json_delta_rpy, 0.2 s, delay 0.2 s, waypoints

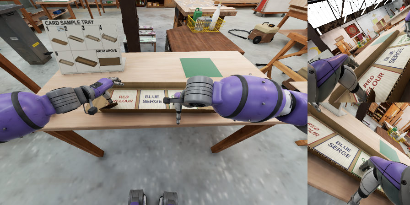R 442 -94 866, -15 0 -99, 99 0 -15, 96, tips 15 -11 123, 21 104 125, 4 106 125, -12 105 122. L 521 208 892, 39 -17 -90, -83 35 -43, 96, tips 15 14 121, 21 -104 125, 4 -105 126, -12 -105 121. Base. Camera 170 3 1272, 62 3 -78, 4 -100 0

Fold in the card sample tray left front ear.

{"right": {"position": {"x": -1.4, "y": -0.7, "z": -10.1}, "rotation": {"roll": 0.0, "pitch": 1.6, "yaw": 0.4}, "grip": 0.99, "thumb": {"thumb_x": 0.7, "thumb_y": 0.7, "thumb_z": -0.1}, "index": {"index_x": 0.1, "index_y": -0.2, "index_z": 0.1}, "middle": {"middle_x": 1.0, "middle_y": 12.0, "middle_z": -2.0}, "ring": {"ring_x": -0.1, "ring_y": 0.0, "ring_z": 0.0}}, "left": {"position": {"x": -3.7, "y": -6.2, "z": -2.0}, "rotation": {"roll": 0.0, "pitch": 0.1, "yaw": 0.0}, "thumb": {"thumb_x": 0.0, "thumb_y": -0.3, "thumb_z": -0.3}, "index": {"index_x": 0.0, "index_y": -0.1, "index_z": 0.2}, "middle": {"middle_x": 0.7, "middle_y": 0.4, "middle_z": -0.7}, "ring": {"ring_x": 0.0, "ring_y": -1.0, "ring_z": 0.0}}, "base": {"forward": 0.1, "left": -0.2, "turn_left": 0.0}}
